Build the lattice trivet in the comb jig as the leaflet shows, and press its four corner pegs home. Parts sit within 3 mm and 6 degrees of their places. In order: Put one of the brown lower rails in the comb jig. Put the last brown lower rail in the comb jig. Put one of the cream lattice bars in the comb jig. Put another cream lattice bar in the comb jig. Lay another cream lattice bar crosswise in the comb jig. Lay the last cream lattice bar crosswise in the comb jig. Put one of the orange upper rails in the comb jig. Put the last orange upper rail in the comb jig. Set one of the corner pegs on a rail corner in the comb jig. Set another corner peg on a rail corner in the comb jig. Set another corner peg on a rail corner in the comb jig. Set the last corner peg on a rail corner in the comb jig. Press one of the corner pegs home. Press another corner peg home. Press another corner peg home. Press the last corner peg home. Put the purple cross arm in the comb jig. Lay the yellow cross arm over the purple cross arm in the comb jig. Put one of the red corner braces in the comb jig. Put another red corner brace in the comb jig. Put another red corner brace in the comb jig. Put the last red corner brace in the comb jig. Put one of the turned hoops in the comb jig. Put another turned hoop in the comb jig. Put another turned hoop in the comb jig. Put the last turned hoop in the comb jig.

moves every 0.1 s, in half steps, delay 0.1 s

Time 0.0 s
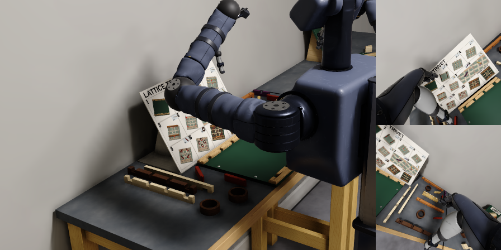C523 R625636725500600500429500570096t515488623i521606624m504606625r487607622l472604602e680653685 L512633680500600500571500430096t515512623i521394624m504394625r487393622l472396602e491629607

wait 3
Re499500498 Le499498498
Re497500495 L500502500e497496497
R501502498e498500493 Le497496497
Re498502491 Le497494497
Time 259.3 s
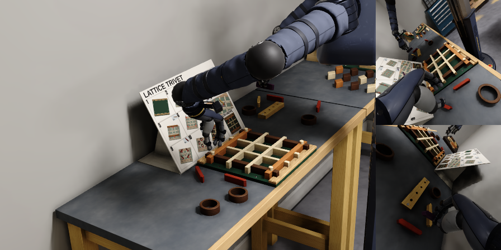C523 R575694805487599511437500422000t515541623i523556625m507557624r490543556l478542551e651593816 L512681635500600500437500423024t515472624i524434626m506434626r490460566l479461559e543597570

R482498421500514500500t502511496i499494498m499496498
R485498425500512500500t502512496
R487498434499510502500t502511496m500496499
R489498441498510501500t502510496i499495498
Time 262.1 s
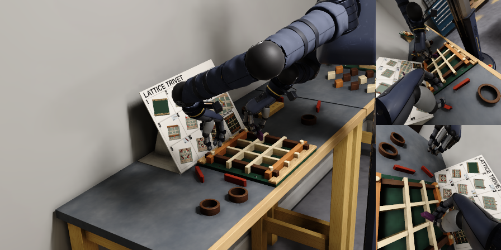C523 R551692680498599517401501485000t515540624i524554626m507556625r490541560l478540555e607662751 L512681635500600500437500423024t515472624i524434626m506434626r490460566l479461559e543597570

R498522479499504502500t500501500m499500500r500500501
R500526494r500499502l501500501
R500526500t500501500l501500502
R502522501r500499502
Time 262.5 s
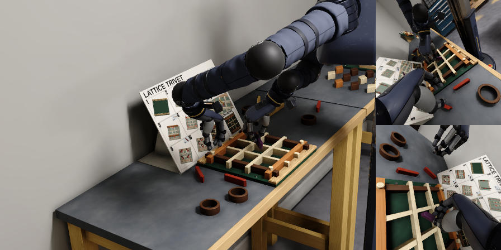C523 R550697676498599517401500487001t515540624i524554625m506556625r490541561l479540555e607663744 L512681635500600500437500423024t515472624i524434626m506434626r490460566l479461559e543597570

R502514501t500500499m501500500l500500502
R500508500r500500502
hold
Rt500502500
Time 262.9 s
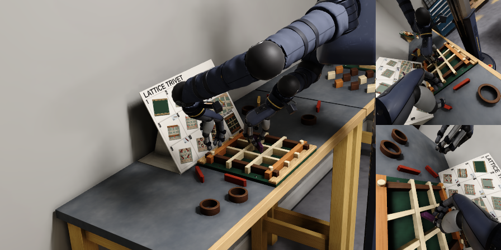C523 R550700676498599517401500487001t515539624i524554625m506556625r490540564l479540557e608663745 L512681635500600500437500423024t515472624i524434626m506434626r490460566l479461559e543597570

Rt501505499i499498499m500498499r500500499l500500499
Rt501507498i499497499r500500497l500500498
Rt501505498
Rt501504499i500498500r500500497l500500498
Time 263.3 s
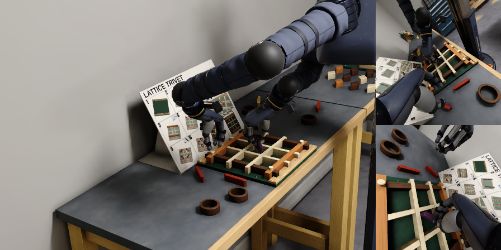C523 R550700676498599517401500487000t515540624i523554625m507556625r490541562l479540556e608663745 L512681635500600500437500423024t515472624i524434626m506434626r490460566l479461559e543597570

R500500500499500498500t500503500m499499500r500501498
R499502502497502495500
R498500501496504493500t500502499i500499499m499500500r500501500
R498500499494506492500t500501499r500500501l501500501
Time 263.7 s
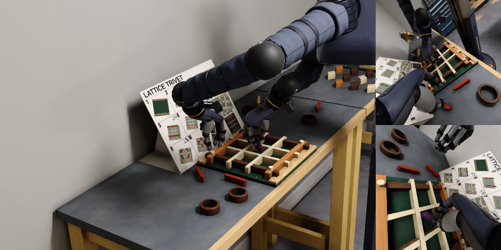C523 R550700676501599516401503488000t515540624i524554625m506556625r490541560l478540555e608663745 L512681635500600500437500423024t515472624i524434626m506434626r490460566l479461559e543597570

R498500499494506492500i500499500m501500500r500500502
R498502501494506492500r500499502l501500502
R498502501494506492500
R498500501496504493500l500500501
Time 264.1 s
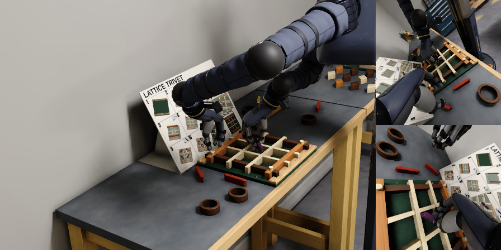C523 R550701676508599511401509493001t515540624i524554626m507556625r490541562l479540556e608663744 L512681635500600500437500423024t515472624i524434626m506434626r490460566l479461559e543597570

R498500501497502495500r500500501
Rt500501500
Rr500500501l500500501
Rr500500501
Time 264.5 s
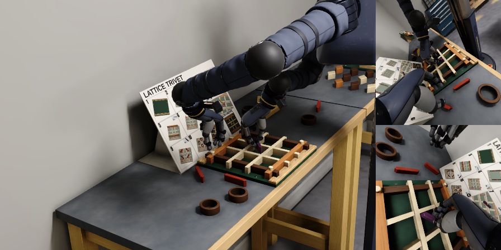C523 R550701676511599509401511494001t515539624i524554626m507556625r490541563l479540557e608663743 L512681635500600500437500423024t515472624i524434626m506434626r490460566l479461559e543597570

hold
Rr500500501
Rl500499501
R502500501498500499500
R501500502
R501500504496502501500
hold
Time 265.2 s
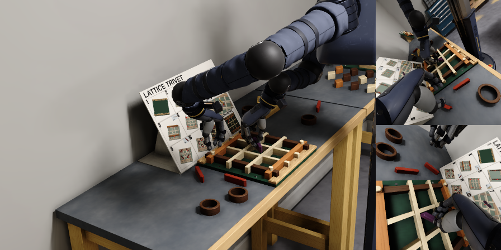C523 R550701676511599508401512494001t515539624i524554626m507556625r490541564l479539558e609663744 L512681635500600500437500423024t515472624i524434626m506434626r490460566l479461559e543597570

R499500502498500501500r500500501
R499502502498500501500
hold
R500504500
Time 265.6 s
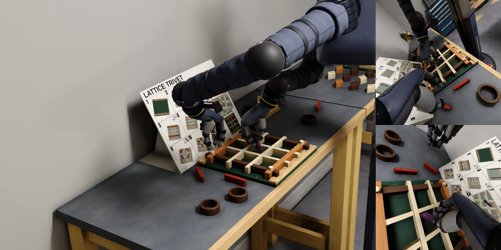C523 R550701677510599506401511494001t515539624i524554626m507556625r490541565l479539558e610664745 L512681635500600500437500423024t515472624i524434626m506434626r490460566l479461559e543597570

R500504500
R500504500
R500504500
R500506500
